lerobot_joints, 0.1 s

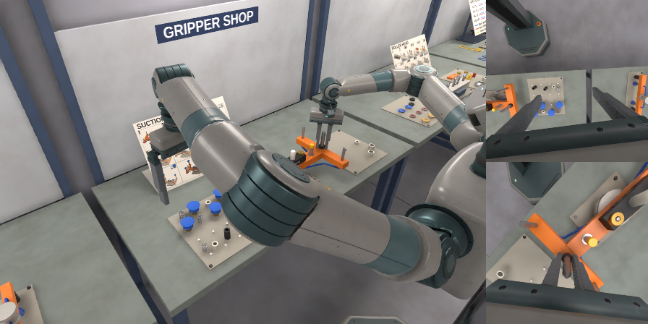R joints 101 43 -101 97 -82 85 -70, 632 -256 113, 0 0 -100, 84 55 0, 25. L joints -23 132 31 87 128 -92 18, 544 471 376, 0 0 -100, 0 100 0, 128. Torso joints 679. Base. Camera 9 785 887, 59 -55 -59, -69 -73 -2
{"right_j1.pos": 100.9, "right_j2.pos": 42.7, "right_j3.pos": -101.0, "right_j4.pos": 97.1, "right_j5.pos": -82.4, "right_j6.pos": 85.4, "right_j7.pos": -69.9, "right_grip.pos": 20, "left_j1.pos": -22.8, "left_j2.pos": 131.6, "left_j3.pos": 30.7, "left_j4.pos": 87.4, "left_j5.pos": 127.6, "left_j6.pos": -92.4, "left_j7.pos": 17.9, "left_grip.pos": 100, "t1.pos": 679.1, "forward.pos": 0.0, "left.pos": 0.0, "turn_left.pos": 0.0}

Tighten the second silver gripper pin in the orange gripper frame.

{"right_j1.pos": 101.6, "right_j2.pos": 42.6, "right_j3.pos": -102.6, "right_j4.pos": 97.2, "right_j5.pos": -82.0, "right_j6.pos": 84.2, "right_j7.pos": -36.5, "right_grip.pos": 0, "left_j1.pos": -22.9, "left_j2.pos": 131.5, "left_j3.pos": 30.7, "left_j4.pos": 87.7, "left_j5.pos": 127.5, "left_j6.pos": -92.1, "left_j7.pos": 18.0, "left_grip.pos": 100, "t1.pos": 681.4, "forward.pos": -0.1, "left.pos": 0.1, "turn_left.pos": 0.0}
